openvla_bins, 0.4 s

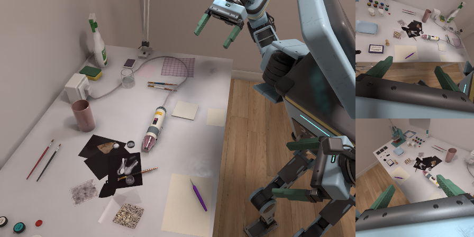R 110 -262 894, -54 84 4, -72 -49 50, 110. L 233 107 590, -60 17 78, 45 -74 51, 110. Camera 1601, 0 -70 -71

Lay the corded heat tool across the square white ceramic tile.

122 134 134 130 125 125 181 128 128 128 128 128 128 255
